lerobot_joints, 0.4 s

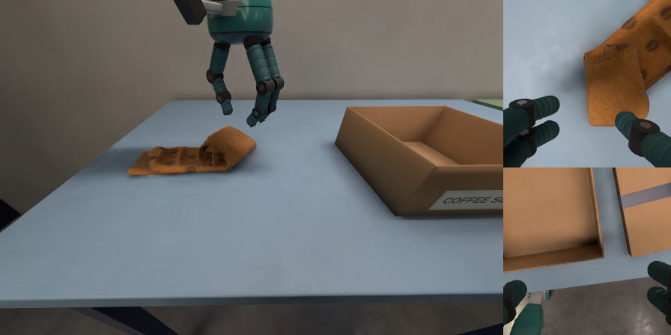R joints 78 94 -45 120 -76 95 -45, 398 -328 192, -1 0 -100, 7 -100 0, 100, tips 0 -59 146, 12 57 147, -12 58 147. L joints 123 49 -104 105 -75 65 135, 455 70 100, 0 0 -100, 50 87 0, 45, tips 0 32 145, 12 -30 146, -12 -31 147. Torso joints 438. Base. Head 9 37. Camera 190 13 189, 79 12 -61, 15 -99 0
{"right_j1.pos": 77.8, "right_j2.pos": 93.6, "right_j3.pos": -44.9, "right_j4.pos": 120.2, "right_j5.pos": -76.4, "right_j6.pos": 94.9, "right_j7.pos": -44.7, "right_grip.pos": 79, "right_thumb_x.pos": 0.0, "right_thumb_y.pos": -59.1, "right_thumb_z.pos": 145.6, "right_index_x.pos": 11.5, "right_index_y.pos": 57.3, "right_index_z.pos": 147.0, "right_middle_x.pos": -11.5, "right_middle_y.pos": 58.1, "right_middle_z.pos": 146.6, "left_j1.pos": 123.0, "left_j2.pos": 48.5, "left_j3.pos": -104.3, "left_j4.pos": 104.7, "left_j5.pos": -74.6, "left_j6.pos": 65.1, "left_j7.pos": 135.0, "left_grip.pos": 36, "left_thumb_x.pos": 0.0, "left_thumb_y.pos": 31.8, "left_thumb_z.pos": 145.3, "left_index_x.pos": 11.5, "left_index_y.pos": -30.4, "left_index_z.pos": 146.3, "left_middle_x.pos": -11.5, "left_middle_y.pos": -30.6, "left_middle_z.pos": 146.5, "t1.pos": 438.2, "forward.pos": 0.0, "left.pos": 0.0, "turn_left.pos": 0.0, "pan.pos": 8.6, "tilt.pos": 37.3}

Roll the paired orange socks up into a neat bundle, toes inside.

{"right_j1.pos": 77.8, "right_j2.pos": 93.6, "right_j3.pos": -44.9, "right_j4.pos": 120.2, "right_j5.pos": -76.4, "right_j6.pos": 94.9, "right_j7.pos": -44.8, "right_grip.pos": 79, "right_thumb_x.pos": 0.0, "right_thumb_y.pos": -59.3, "right_thumb_z.pos": 145.6, "right_index_x.pos": 11.5, "right_index_y.pos": 57.7, "right_index_z.pos": 147.0, "right_middle_x.pos": -11.5, "right_middle_y.pos": 58.0, "right_middle_z.pos": 146.8, "left_j1.pos": 123.7, "left_j2.pos": 43.1, "left_j3.pos": -108.9, "left_j4.pos": 103.8, "left_j5.pos": -79.7, "left_j6.pos": 66.2, "left_j7.pos": 148.7, "left_grip.pos": 39, "left_thumb_x.pos": 0.0, "left_thumb_y.pos": 33.8, "left_thumb_z.pos": 145.3, "left_index_x.pos": 11.5, "left_index_y.pos": -32.4, "left_index_z.pos": 146.3, "left_middle_x.pos": -11.5, "left_middle_y.pos": -32.6, "left_middle_z.pos": 146.5, "t1.pos": 438.2, "forward.pos": 0.2, "left.pos": -0.2, "turn_left.pos": 0.0, "pan.pos": 8.6, "tilt.pos": 37.2}
